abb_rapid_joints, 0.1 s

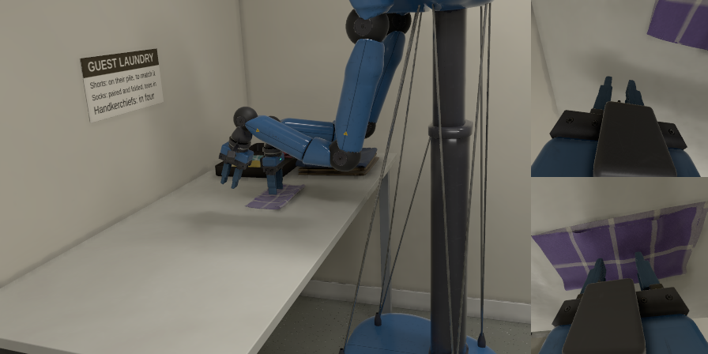R joints -27 14 87 0 -101 26, 472 -17 30, 0 -1 -100, 2 -100 1, 55. L joints 0 6 110 4 -94 -90, 542 203 117, 37 -7 -93, -93 1 -37, 28. Torso joints 728. Base. Camera -244 1756 601, 38 -89 -27, -93 -37 -8
T_ROB_R: MoveAbsJ [-27.1,13.7,87.5,-0.4,-101.3,25.7], vmax, fine, tool0;
T_ROB_R: g_MoveTo 54.7;
T_ROB_L: MoveAbsJ [0.3,6.5,109.9,4.0,-94.5,-90.4], vmax, fine, tool0;
T_ROB_L: g_MoveTo 27.7;
Set_torso [728.0];
Set_base [0.0,0.0,0.0];

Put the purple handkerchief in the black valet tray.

T_ROB_R: MoveAbsJ [-27.0,13.5,85.6,-0.4,-99.3,27.1], vmax, fine, tool0;
T_ROB_R: g_MoveTo 51.7;
Set_base [0.0,-0.2,0.0];
